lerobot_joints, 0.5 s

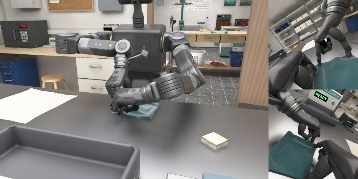R joints 104 10 -93 99 55 -84 107, 529 74 16, 4 21 -98, 98 -21 0, 58, tips 12 2 124, 22 104 125, 6 44 68, -10 41 60, -22 41 55. L joints 75 19 -36 50 104 -88 -62, 610 87 11, -16 -44 -89, -11 90 -42, 0, tips 21 -44 80, 17 -48 125, 6 -44 75, -10 -40 66, -23 -39 60. Torso joints 178. Camera 1257 343 340, -90 -28 -33, -29 96 -1
{"right_j1.pos": 103.7, "right_j2.pos": 10.1, "right_j3.pos": -93.3, "right_j4.pos": 98.6, "right_j5.pos": 54.6, "right_j6.pos": -84.1, "right_j7.pos": 107.4, "right_grip.pos": 60, "right_thumb_x.pos": 12.2, "right_thumb_y.pos": 1.7, "right_thumb_z.pos": 124.4, "right_index_x.pos": 21.6, "right_index_y.pos": 104.4, "right_index_z.pos": 124.7, "right_middle_x.pos": 6.3, "right_middle_y.pos": 44.0, "right_middle_z.pos": 68.1, "right_ring_x.pos": -9.9, "right_ring_y.pos": 40.9, "right_ring_z.pos": 60.1, "right_little_x.pos": -21.7, "right_little_y.pos": 40.5, "right_little_z.pos": 54.6, "left_j1.pos": 74.8, "left_j2.pos": 19.1, "left_j3.pos": -36.3, "left_j4.pos": 49.8, "left_j5.pos": 103.6, "left_j6.pos": -88.4, "left_j7.pos": -61.6, "left_grip.pos": 0, "left_thumb_x.pos": 21.0, "left_thumb_y.pos": -44.0, "left_thumb_z.pos": 80.2, "left_index_x.pos": 17.2, "left_index_y.pos": -47.7, "left_index_z.pos": 124.5, "left_middle_x.pos": 6.0, "left_middle_y.pos": -43.9, "left_middle_z.pos": 74.6, "left_ring_x.pos": -10.2, "left_ring_y.pos": -39.9, "left_ring_z.pos": 66.5, "left_little_x.pos": -22.5, "left_little_y.pos": -38.7, "left_little_z.pos": 59.8, "t1.pos": 178.1}

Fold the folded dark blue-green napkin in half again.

{"right_j1.pos": 103.3, "right_j2.pos": 9.4, "right_j3.pos": -92.9, "right_j4.pos": 97.3, "right_j5.pos": 55.8, "right_j6.pos": -86.1, "right_j7.pos": 108.8, "right_grip.pos": 60, "right_thumb_x.pos": 11.9, "right_thumb_y.pos": 2.1, "right_thumb_z.pos": 124.4, "right_index_x.pos": 21.6, "right_index_y.pos": 105.9, "right_index_z.pos": 124.5, "right_middle_x.pos": 6.3, "right_middle_y.pos": 44.0, "right_middle_z.pos": 68.2, "right_ring_x.pos": -10.0, "right_ring_y.pos": 41.0, "right_ring_z.pos": 60.0, "right_little_x.pos": -21.4, "right_little_y.pos": 40.5, "right_little_z.pos": 54.7, "left_j1.pos": 74.7, "left_j2.pos": 19.1, "left_j3.pos": -36.4, "left_j4.pos": 49.7, "left_j5.pos": 103.5, "left_j6.pos": -88.4, "left_j7.pos": -61.7, "left_grip.pos": 0, "left_thumb_x.pos": 21.6, "left_thumb_y.pos": -43.6, "left_thumb_z.pos": 79.9, "left_index_x.pos": 17.0, "left_index_y.pos": -47.8, "left_index_z.pos": 124.9, "left_middle_x.pos": 6.6, "left_middle_y.pos": -44.0, "left_middle_z.pos": 74.6, "left_ring_x.pos": -10.2, "left_ring_y.pos": -39.8, "left_ring_z.pos": 66.6, "left_little_x.pos": -22.1, "left_little_y.pos": -39.2, "left_little_z.pos": 59.8, "t1.pos": 177.8}
